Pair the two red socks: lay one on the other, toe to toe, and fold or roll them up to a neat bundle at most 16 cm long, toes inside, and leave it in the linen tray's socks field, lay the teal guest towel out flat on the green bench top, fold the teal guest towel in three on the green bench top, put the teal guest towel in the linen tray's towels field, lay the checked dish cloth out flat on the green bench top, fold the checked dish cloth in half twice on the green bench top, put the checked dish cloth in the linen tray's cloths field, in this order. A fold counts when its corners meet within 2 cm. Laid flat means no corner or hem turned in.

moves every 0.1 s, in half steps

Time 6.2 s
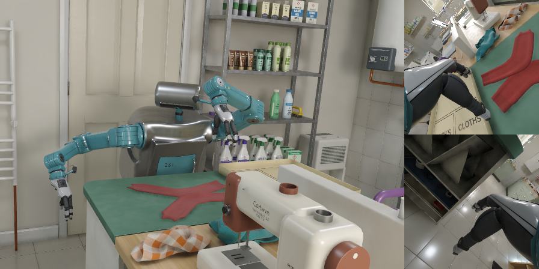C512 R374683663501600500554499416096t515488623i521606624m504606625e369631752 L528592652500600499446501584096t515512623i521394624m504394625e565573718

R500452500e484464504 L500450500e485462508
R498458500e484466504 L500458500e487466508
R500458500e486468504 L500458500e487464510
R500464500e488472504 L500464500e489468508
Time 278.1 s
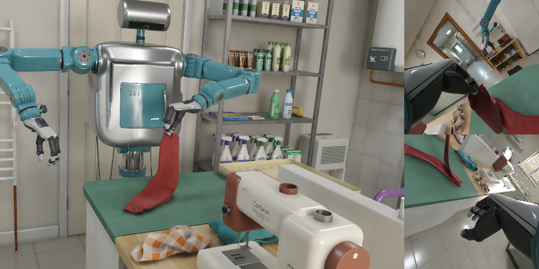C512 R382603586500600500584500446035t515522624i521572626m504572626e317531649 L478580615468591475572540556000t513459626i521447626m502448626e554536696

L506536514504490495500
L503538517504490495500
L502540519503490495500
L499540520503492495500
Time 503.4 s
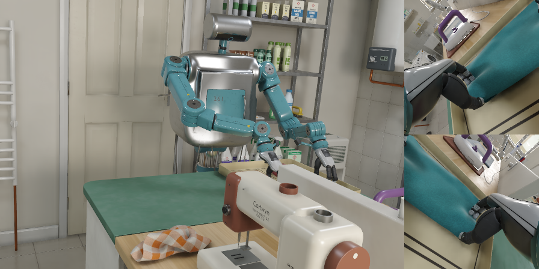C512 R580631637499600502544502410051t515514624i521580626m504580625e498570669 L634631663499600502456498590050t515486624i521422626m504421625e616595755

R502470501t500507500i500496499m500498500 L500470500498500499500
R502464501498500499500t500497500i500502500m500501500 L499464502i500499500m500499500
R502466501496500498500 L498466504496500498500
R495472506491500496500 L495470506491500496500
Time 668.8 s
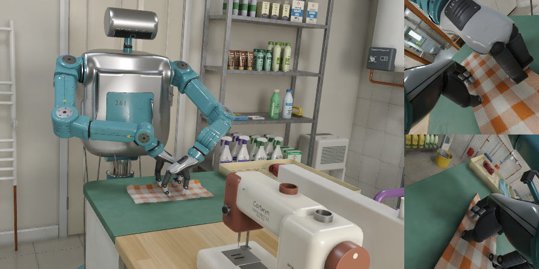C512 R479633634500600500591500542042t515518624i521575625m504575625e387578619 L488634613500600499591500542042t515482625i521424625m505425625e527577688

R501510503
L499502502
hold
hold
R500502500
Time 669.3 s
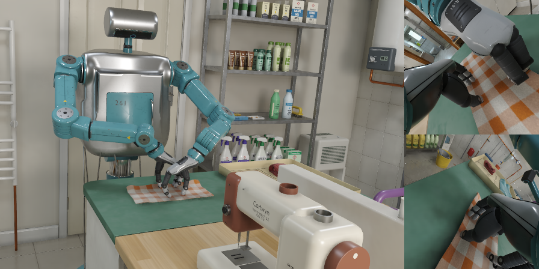C512 R479634634500600500591500542042t515518624i521575625m504575625e387578619 L488634613500600499591500542042t515482625i521424625m505425625e527578689

R501504498 L500504500
R500506500 L500506500
R500506500 L500508500
R500508500 L500508500
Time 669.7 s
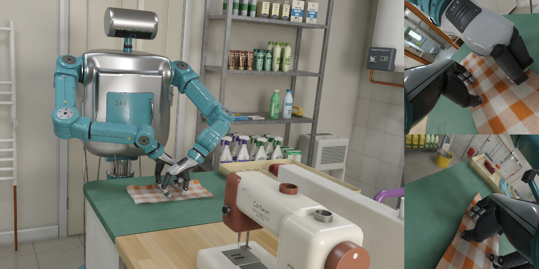C512 R479635634500600500591500542042t515518624i521575625m504575625e387579620 L488635613500600499591500542042t515482625i521424625m505425625e527578689

R500510500 L500510500m499500500
hold
R498508499500500500500
Rt500501500m500501500 Li501500500
Ri500501500 Lt500499499m500499500
hold
Rm500501501
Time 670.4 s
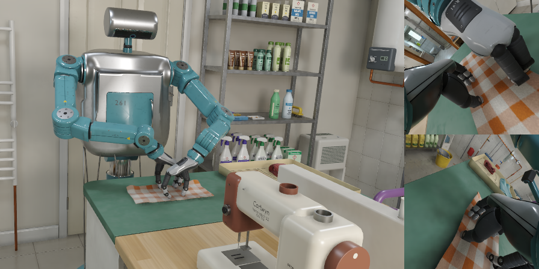C512 R479635634500600500591500542042t515518624i521575625m504575625e387579620 L488635613500600499591500542042t515482624i521425625m504425625e527578689

Rt501501500 Lm500499501
Rt500503500i500498500m500498500 Lt500497501i500502501m500501501
Rt500505500i500496500m500495500 Lt500495501i500504501m500504501
Li500505500m500504500
Rt500505500i500496500m500495500 Lt500494500i500507500m500505500
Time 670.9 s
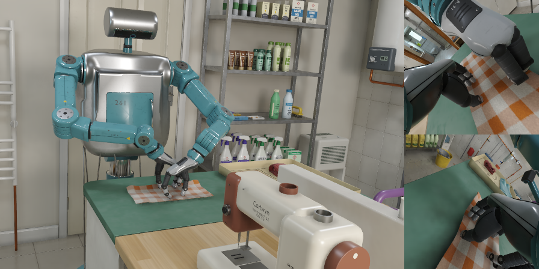C512 R479635634500600500591500542037t515519624i521572625m504572625e387579620 L488635613500600499591500542038t515481625i521427626m504428626e527578689

Rt500505500i500496500m500495500 Lt500494500i500507500m500505500
Ri500496500m500495500 L502508501i500506500m500505500
Rt500505500i500496500m500495500 Lt500494500i500507500m500505500
Rt501506500i500496500m500495500 Lt500494499i500508499m500505500
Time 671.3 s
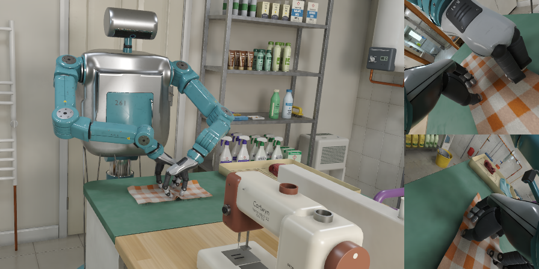C512 R479635634500600500591500542031t515521625i521568625m504567625e387579620 L488635613500600499591500542029t515477625i521433626m504433625e527578689

R500508500i500496500m500495500 Lt500493499i500508499m500505500
Rt500507500i500495500m500495500 Lt500493499i500508499m500505500
R500506500t500501500i500495500m500495500 Lm500505500
Ri500495500m500495500 L502510501t500495500i500505500m500505500
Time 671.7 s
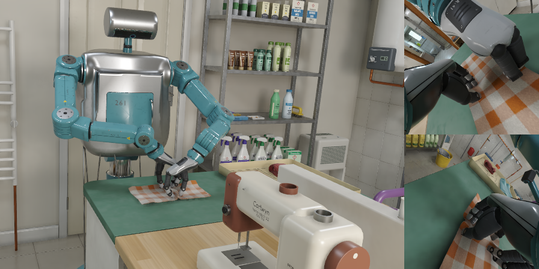C512 R479635634500600500591500542022t515524625i521563625m504561625e387579620 L488635613500600499591500542016t515472624i521441625m504440625e527578689

R500508500i500495500m500495500 Lt500495500i500505500m500505500
Ri500494500m500495500 Lt500494500i500505500m500505500
Ri500494500m500495500 Lt500493500i500506500m500505500
Ri500494500m500495500 L502508501t500498499i500506499m500505500
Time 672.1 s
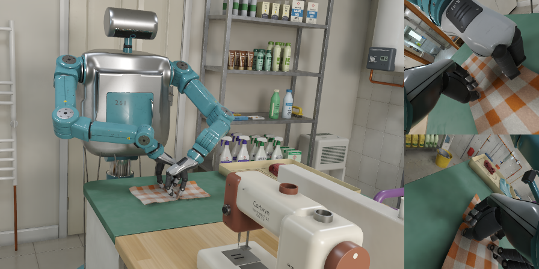C512 R479635634500600500591500542018t514523625i521558626m504555626e387579620 L488635613500600499591500542009t515470625i521446626m504446625e527578688

Ri500493500m500495500 Li500507498m500505500
Ri500493499m500494500 Lm500505500
R498510499i500491498m500494500 Lm500505500
Rt501508499i500494498m500498499 L504508502t500492498i499503499m500500499
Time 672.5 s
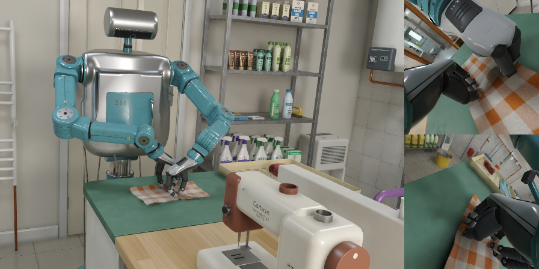C512 R479635634501600500591500542012t515523625i521551626m504549626e387579620 L488635613500600499591500542005t515470625i522450625m504452625e527578688

Rt501513498i499494498m500498498 Lt501485496i499507497m500501498
Rt502517496i499493497m500497497 L504510502t502480495i498510496m500502498
Rt501516497i499495498m500495498
R498508499t501513497
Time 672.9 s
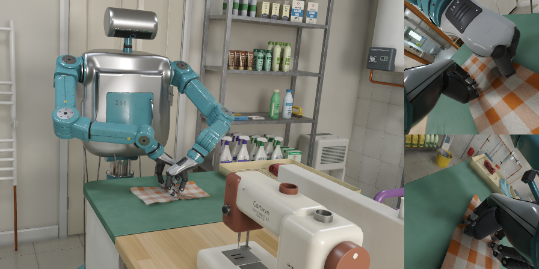C512 R479635634500600500591500542002t515530624i521546624m504548624e387579620 L488635613500600499591500542002t515467624i520450625m504450625e527578689

Ri499495498 Li499511496m500505498
Rt501512498i500494498m501496499 Lt502483494
Lt502482494m501506497
Rt501511497 Li500511495
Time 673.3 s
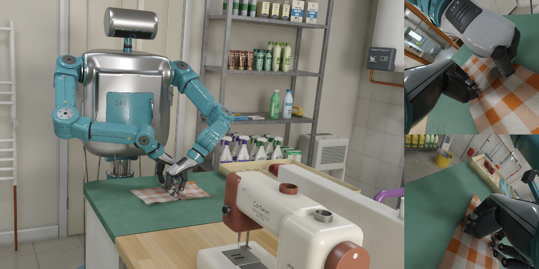C512 R479635634500600500591500542000t515532624i522547625m504547625e387579620 L487635613500600499591500542001t515467625i520451625m504450625e527578689

Rt501511497i499492497
Rt501511497
Ri498493497
hold
R496504498 L503504499
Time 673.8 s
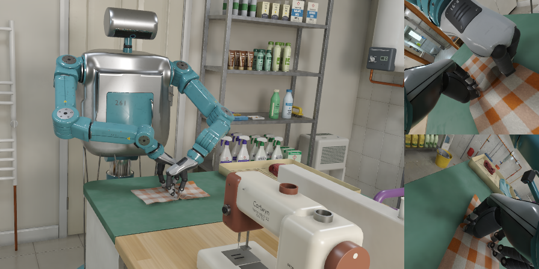C512 R479635634500600500591500542000t514532624i521546624m504547625e387579620 L488635613500600499591500542002t515467624i521451625m505450625e527578689

R496494500 L503496499502500501500
R498486499t502511497 L504488497
R501480498 L504482497
R498478499 L501478498
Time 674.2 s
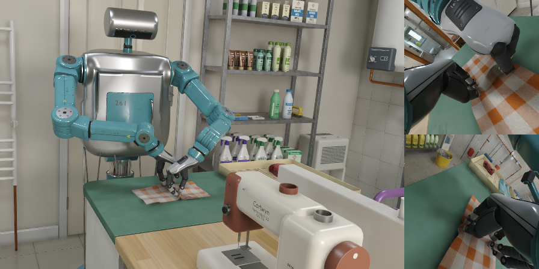C512 R479632634500600500591500542000t514533624i521546624m504547626e387578619 L488633613500600500591500542001t515467624i521451625m505450625e527577688

R498478499 L499478497
R500478500 L499478497
R502476501 L500478500
R499482502 L500484500
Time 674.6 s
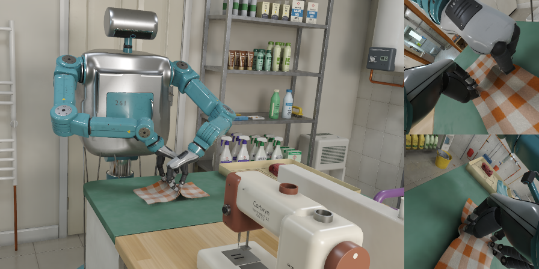C512 R479627634500600500591500542000t514533624i521546624m504547626e387576618 L488628612500600500591500542001t515467624i521451625m505450625e528576688

R499492502
L498498499
hold
hold
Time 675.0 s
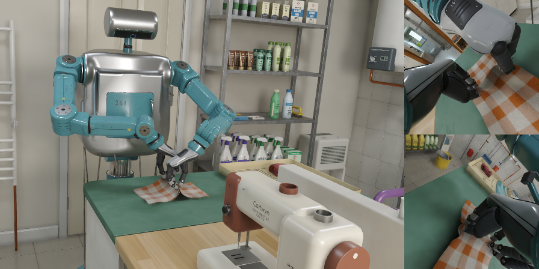C512 R479626634500600500591500542000t514533624i521546624m504547626e387575617 L488627612500600500591500542001t515467624i521451625m505450625e529575688

hold
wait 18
R501478498 L501476503
R503456499 L501452503
R504448500502498501500 L501444503501498498500
